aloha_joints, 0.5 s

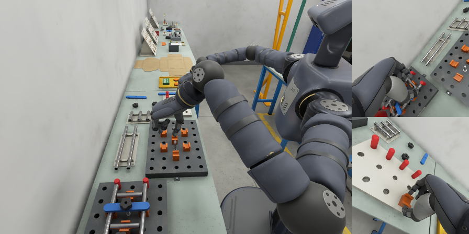R joints 82 60 -93 86 82 -43 8, 627 -328 911, 0 0 -100, 93 36 0, 20, tips 15 22 124, 15 71 125, 6 44 74, -10 40 66, -21 39 59. L joints 86 73 -59 114 77 -87 38, 502 345 1136, 0 0 -100, -100 0 0, 17, tips 15 -25 125, 15 -69 125, 7 -43 75, -10 -40 66, -22 -39 60. Torso joints 689. Base. Camera 345 775 1504, 24 -79 -57, -95 -30 1
[1.508, 1.278, -1.023, 1.993, 1.342, -1.523, 0.666, 0.17, 0.015, -0.025, 0.125, 0.015, -0.069, 0.125, 0.007, -0.043, 0.075, -0.010, -0.040, 0.066, -0.022, -0.039, 0.060, 1.433, 1.039, -1.628, 1.498, 1.424, -0.743, 0.148, 0.21, 0.015, 0.022, 0.124, 0.015, 0.071, 0.125, 0.006, 0.044, 0.074, -0.010, 0.040, 0.066, -0.021, 0.039, 0.059, 0.689, 0.000, 0.000, 0.000]

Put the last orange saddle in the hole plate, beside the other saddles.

[1.508, 1.278, -1.023, 1.993, 1.341, -1.523, 0.666, 0.17, 0.015, -0.024, 0.125, 0.015, -0.069, 0.126, 0.007, -0.043, 0.075, -0.010, -0.040, 0.067, -0.021, -0.039, 0.060, 1.427, 1.037, -1.629, 1.495, 1.422, -0.738, 0.147, 0.15, 0.015, 0.026, 0.125, 0.015, 0.067, 0.126, 0.006, 0.044, 0.075, -0.010, 0.041, 0.066, -0.021, 0.039, 0.060, 0.689, 0.000, 0.000, 0.000]
